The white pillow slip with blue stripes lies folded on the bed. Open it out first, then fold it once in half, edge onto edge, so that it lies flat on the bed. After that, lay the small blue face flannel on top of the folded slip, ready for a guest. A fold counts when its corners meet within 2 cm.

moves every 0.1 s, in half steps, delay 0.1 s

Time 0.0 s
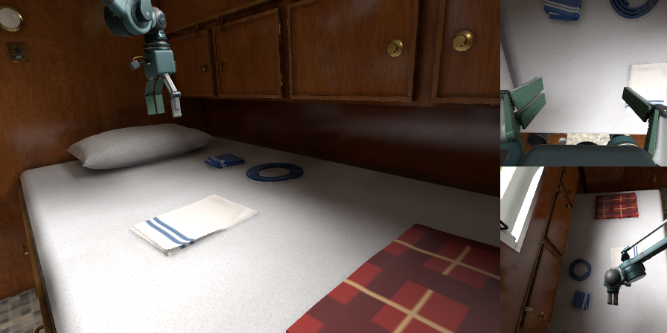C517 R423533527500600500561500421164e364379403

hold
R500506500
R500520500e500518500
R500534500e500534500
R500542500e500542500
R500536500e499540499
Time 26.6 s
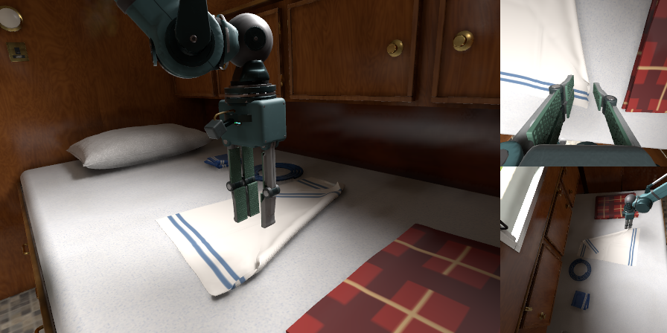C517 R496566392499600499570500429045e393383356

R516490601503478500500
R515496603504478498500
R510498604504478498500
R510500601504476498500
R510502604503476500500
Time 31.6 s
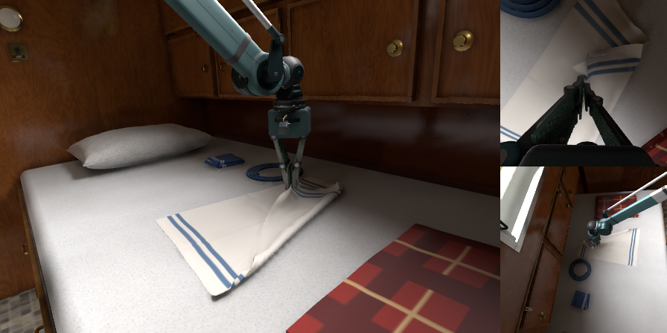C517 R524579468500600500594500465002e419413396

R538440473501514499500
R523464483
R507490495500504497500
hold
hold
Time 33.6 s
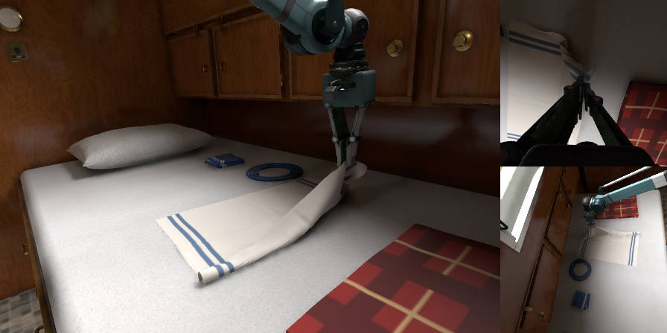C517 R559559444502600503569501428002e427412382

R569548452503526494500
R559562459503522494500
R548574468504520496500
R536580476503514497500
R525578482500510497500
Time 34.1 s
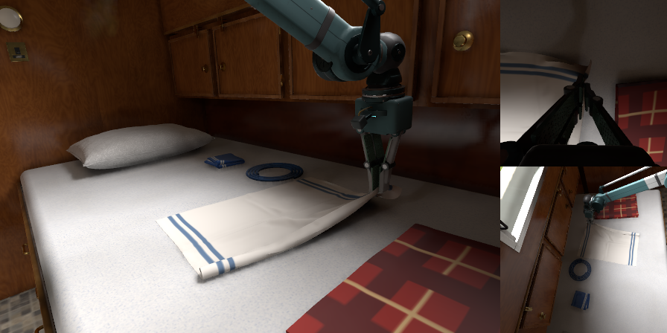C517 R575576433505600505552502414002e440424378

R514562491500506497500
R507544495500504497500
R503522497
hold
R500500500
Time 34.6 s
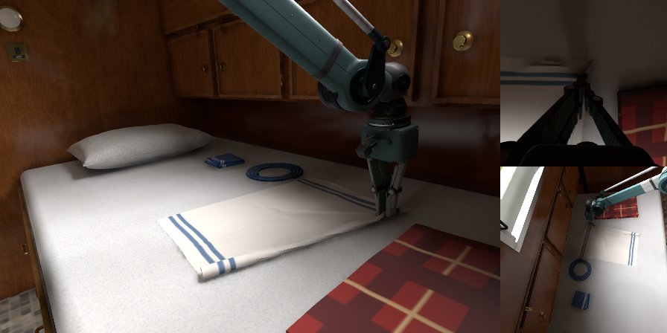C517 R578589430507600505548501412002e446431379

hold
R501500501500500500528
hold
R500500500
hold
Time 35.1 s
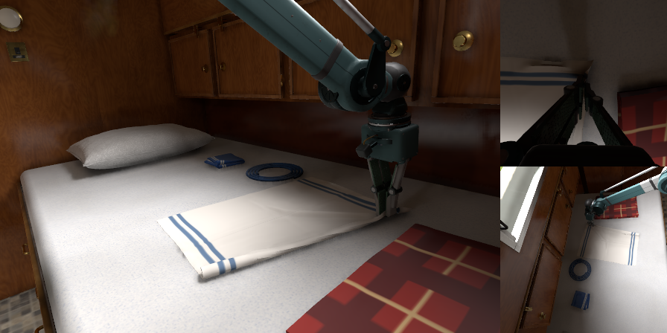C517 R578589431507600505548501413002e446432379

hold
hold
hold
hold
R501500499500500500515
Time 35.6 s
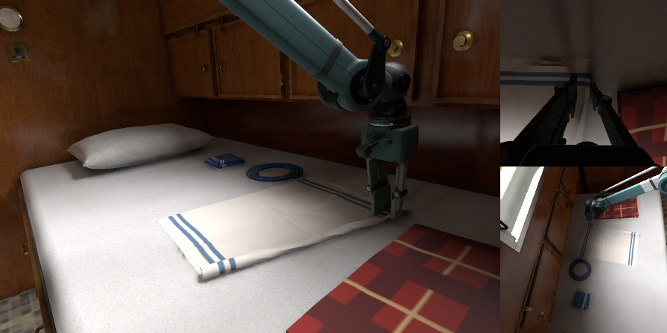C517 R578588431507600505548501412030e446432379

R504502490
R510502480
R516500471
R518490468501502501510
R513460477500516503500
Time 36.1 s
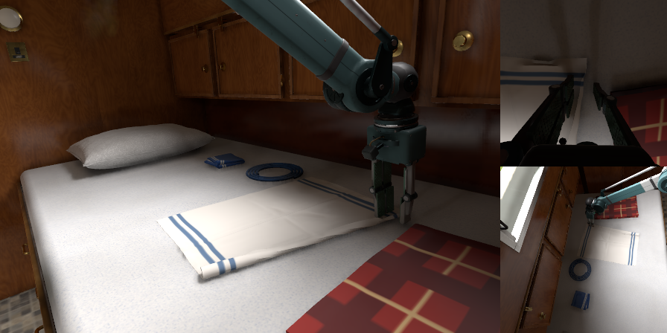C517 R580588426507600505548501412049e447432377

R504434490499528501509
R489438498500534500500
R473460500500534500509
R452470502499534501500
R431474502500534503509
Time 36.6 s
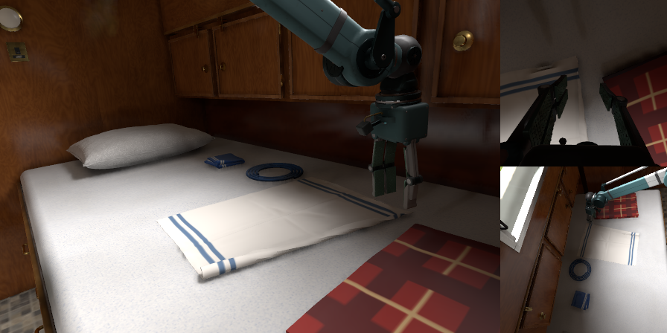C517 R578575423507600504522502403074e442425374

R414478500500534503500
R404484499500534503509
R402488497499532504500
R404490496500532506510
R408494494500534506500
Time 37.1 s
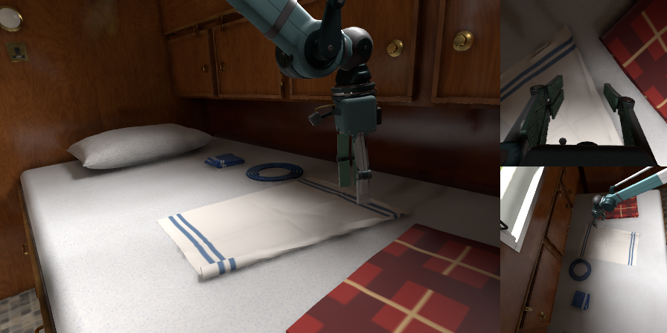C517 R553570423508600502490503401097e427409373

R415498490499534507509
R420502489500534508500
R422502488500534508509
R421504485499534507500
R423506484500532506510
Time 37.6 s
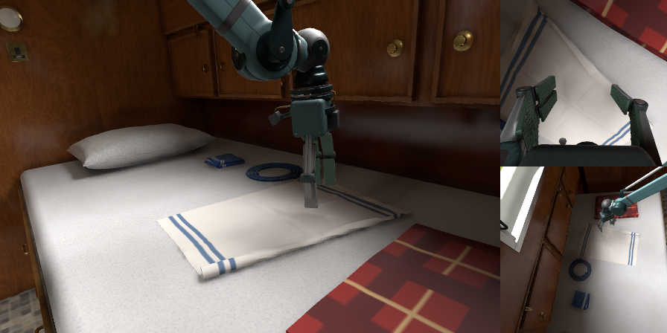C517 R530570420505600501457503410122e415399371

R423508484500532506500
R424510482499534507509
R423514481499534507500
R421516480500534506510
R423518478500534506500
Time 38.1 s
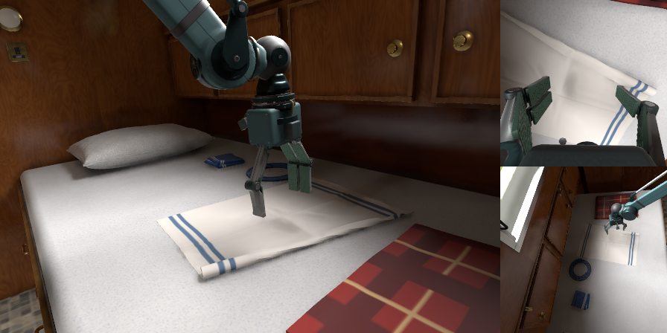C517 R508573415503600501430503428146e405392369

R422520475500534506508
R428522475499530507500
R437522477499526507500
R464514489499516504500
R489504498
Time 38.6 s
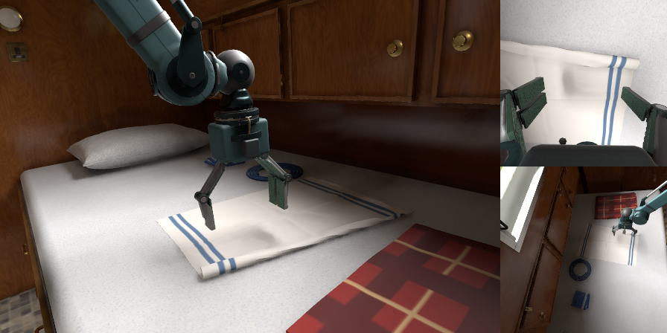C517 R489579409502600501413502451161e399388367

hold
hold
R511536499
R520568499
R518568498
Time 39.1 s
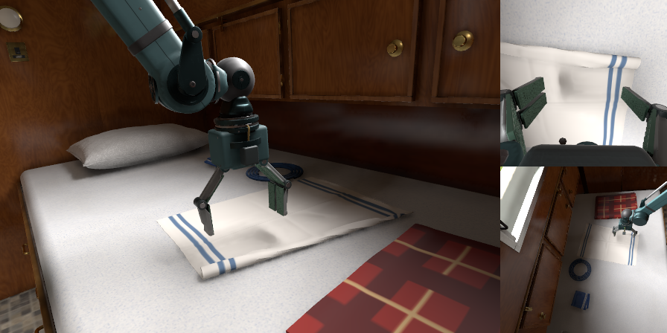C517 R490584409501600500412501452161e402389368

R507548495
R504534496
R504524493
R512512478
R520502464
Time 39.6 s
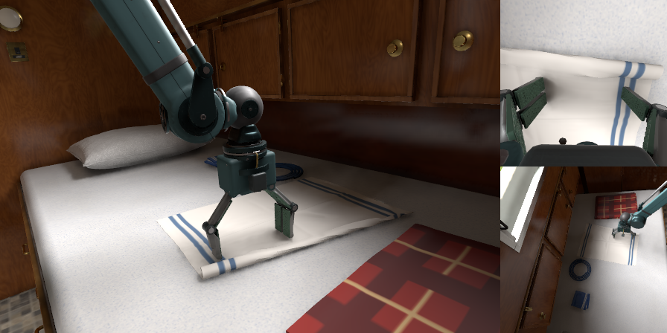C517 R493595407500600500412500452161e413397372

R523498456
R523498456
R523498456
R524498459
R525500458
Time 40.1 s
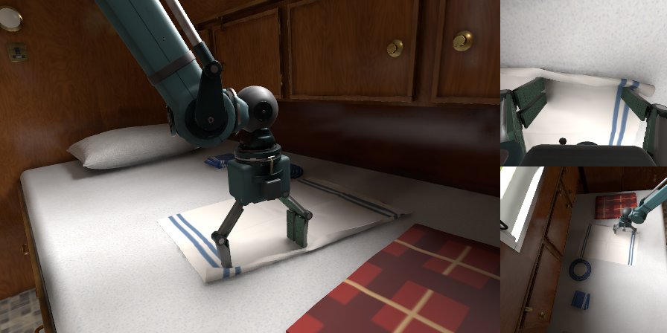C517 R499595396500600501412500452161e416398366

R523500456
R523500456
R522492461499500499490
R516454474499500499490
R505416486499500499490
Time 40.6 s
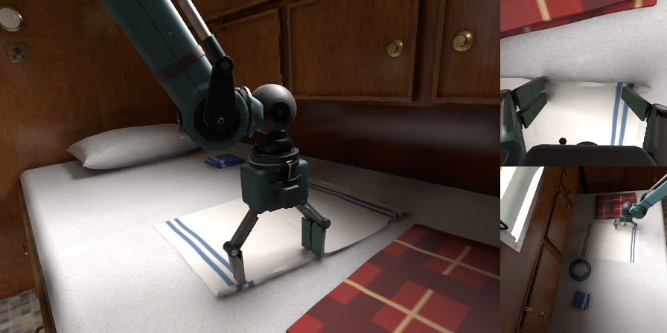C517 R505593384500600501413500452161e418398360

R481412491
R459428492500500497460
R429454489500500497460
R406478487501500499460
R396492489500500500460
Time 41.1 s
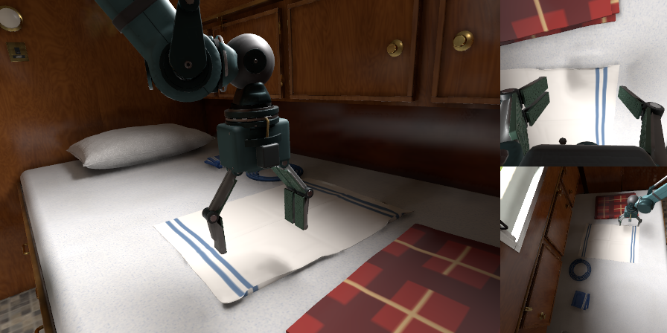C517 R494574381501600500413501452151e399385354

R396496489500500500460
R403498490499500501460
R419498491500500503460
R453500495500500503460
R483500498500500503460
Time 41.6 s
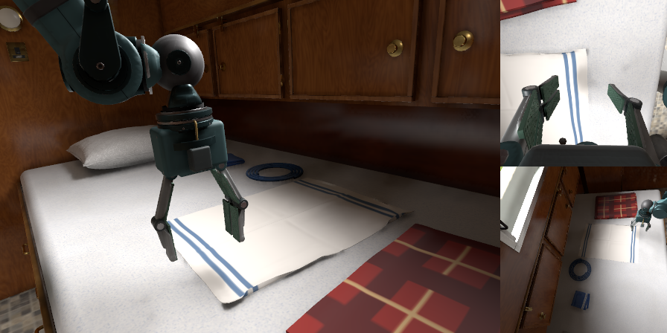C517 R470573378503600501413503452105e382378351

R497502503499500504460
R499500501500500503464
hold
hold
hold
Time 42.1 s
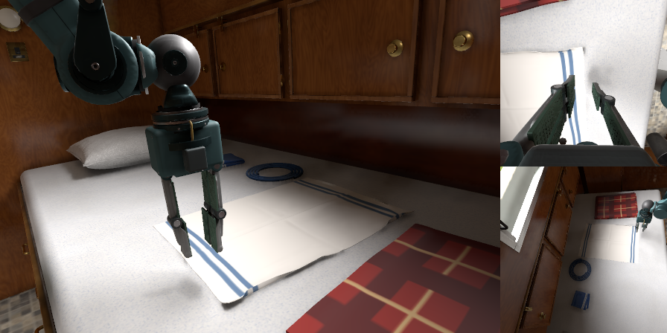C517 R469573378502600501412502452040e381377351

hold
R516524479499496501500
R529548459500492500500
R527558465501492501500
R513552480499492501500
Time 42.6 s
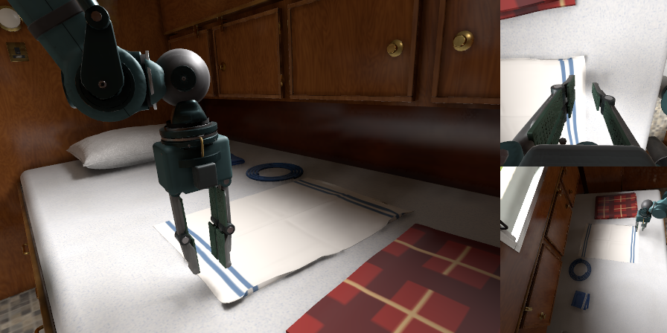C517 R473580373501600502414502448040e389380351

R508544491
R503532497
R500524500
R500518500
hold
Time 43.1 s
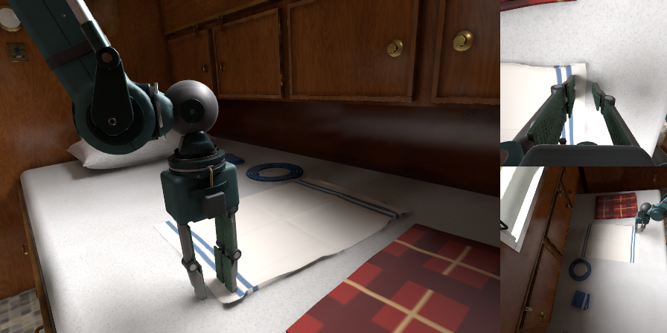C517 R474590371501600501416501446040e402387353

R500506500500500500500
hold
hold
R500506500499500501490
R501506501499500501480
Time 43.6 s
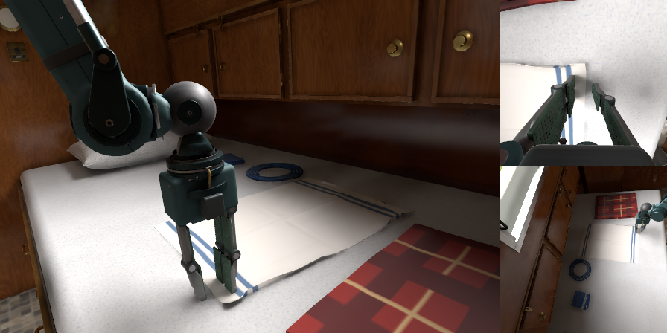C517 R474590371502600501416502446040e402387353

R504506504
R509506505499500501471
R510508507
R510508507499500501473
R510506507
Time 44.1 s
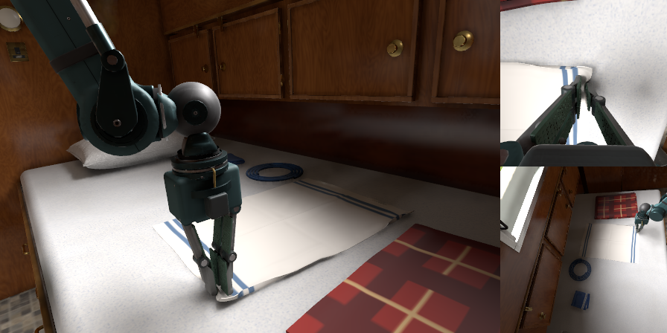C517 R476591372501600501416501446006e403387354

R510506507
R510506507
R510508507
R507508504
R504506501
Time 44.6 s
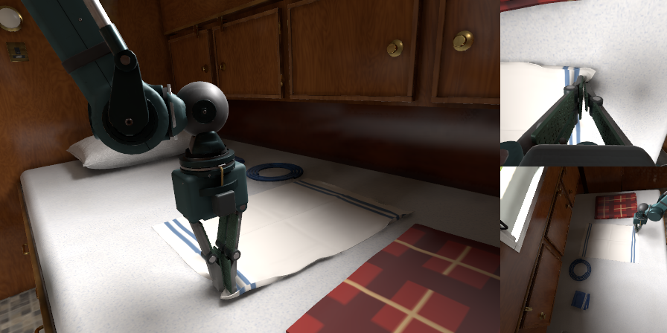C517 R478591374501600500416501446002e404388355

R507496504
R513482509
R522466515
R529452518
R539446528
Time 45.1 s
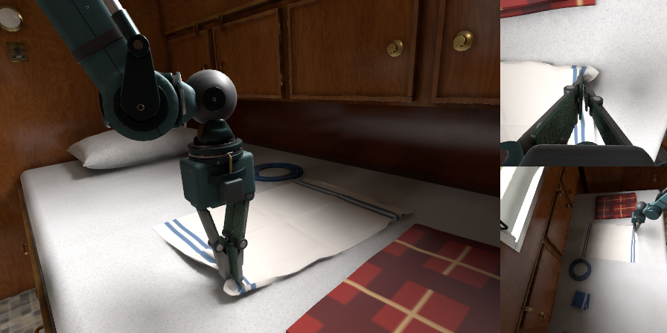C517 R482585376500600500416500446002e402387354

R550446535
R558452540
R557460538
R535478524
R512492508
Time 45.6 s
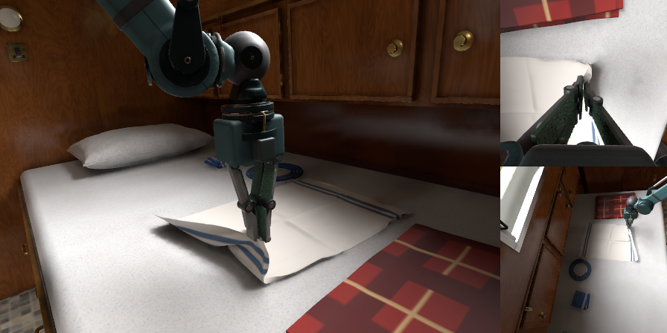C517 R496573386499600499416499446002e397385356

hold
R499500499
hold
hold
hold
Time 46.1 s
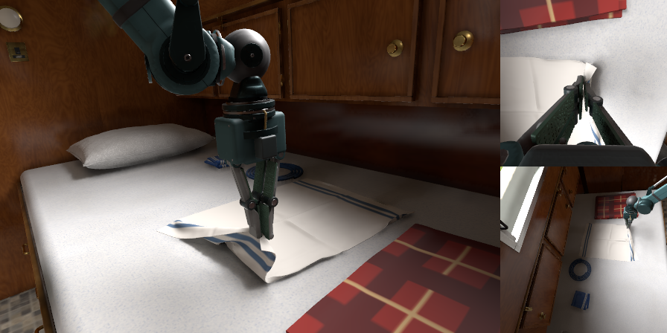C517 R496572386501600500416501446002e397384355

hold
hold
R539496525
R577490552501500499500
R592492562
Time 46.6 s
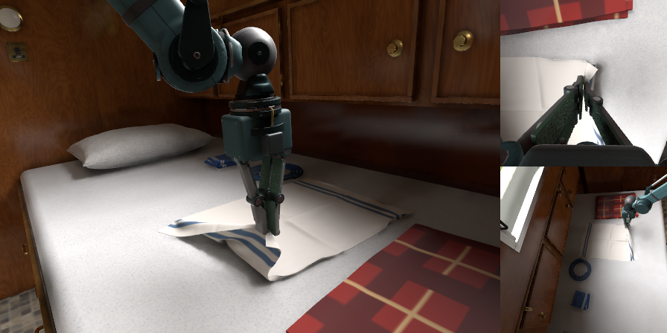C517 R502572390501600500416501446002e398385356

R589492560504500496500
R592496560
R589496560505498494500
R591498561504498493500
R591500561505500491500
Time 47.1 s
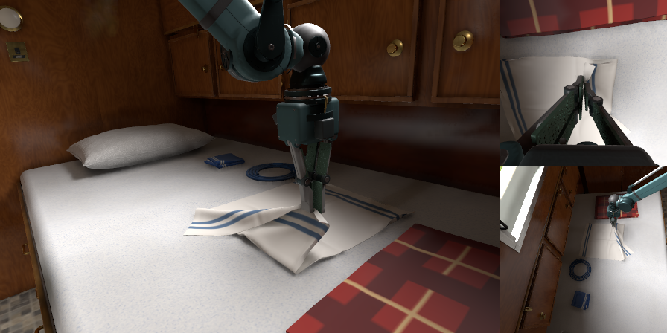C517 R527570406501600502416502445002e412394364

R592502560505500491500
R590502558507500490500
R592502560507500490500
R592504560507500490500
R591506561505500491500
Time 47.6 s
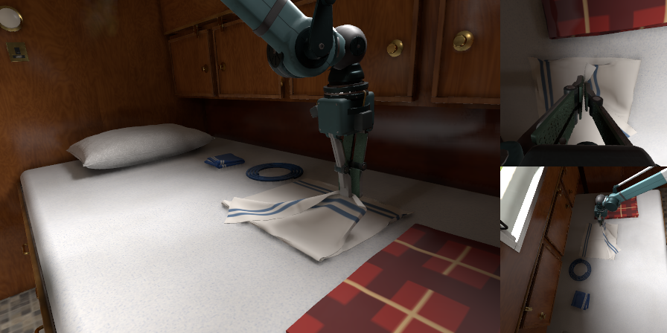C517 R552570423506600505416508446002e425406371

R589508560507500490500
R588522558507500490500
R582538553508500488500
R569552544508500488500
R551554533507500490500
